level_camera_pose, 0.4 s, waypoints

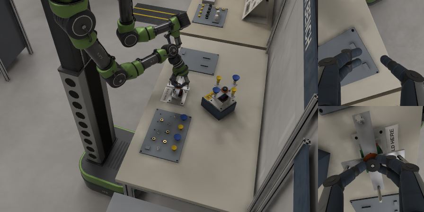R 125 1264 1232, -1 100 0, -91 -1 41, 17, tips 0 -16 143, 12 17 145, -12 18 145. L 99 1254 1575, 0 100 0, -66 0 75, 36, tips 0 27 145, 12 -26 147, -12 -26 146. Base. Camera 1374, 1 76 65, 100 -1 0
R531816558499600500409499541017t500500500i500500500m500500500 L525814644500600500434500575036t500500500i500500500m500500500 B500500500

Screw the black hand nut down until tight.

R531816558500600500409500542002t500507497i500494498m500493498
